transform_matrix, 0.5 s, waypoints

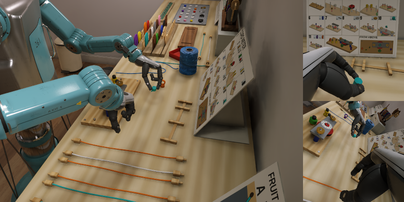R 390 -340 152, 0 0 -100, 62 79 0, 25, tips 15 19 124, 15 75 125, 7 43 74. L 538 -54 79, 0 -64 -77, -100 0 1, 6, tips 15 -31 124, 16 -60 125, 7 -44 68. Base. Camera 376 -909 643, 14 79 -59, 98 -18 -1
right matrix: -0.787 0.617 -0.004 0.390 0.617 0.787 0.004 -0.340 0.006 0.001 -1.000 0.152; gripper: 0.025; thumb: 0.015 0.019 0.124; index: 0.015 0.075 0.125; middle: 0.007 0.043 0.074
left matrix: 0.004 -1.000 -0.004 0.538 -0.767 0.000 -0.642 -0.054 0.642 0.006 -0.767 0.079; gripper: 0.006; thumb: 0.015 -0.031 0.124; index: 0.016 -0.060 0.125; middle: 0.007 -0.044 0.068
base: 0.000 0.000 0.000

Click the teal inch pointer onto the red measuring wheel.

right index: 0.015 0.074 0.125
left matrix: 0.004 -1.000 0.006 0.535 -0.637 -0.007 -0.771 -0.085 0.771 -0.001 -0.637 0.047; gripper: 0.000; thumb: 0.016 -0.034 0.124; index: 0.016 -0.057 0.124; middle: 0.006 -0.044 0.069
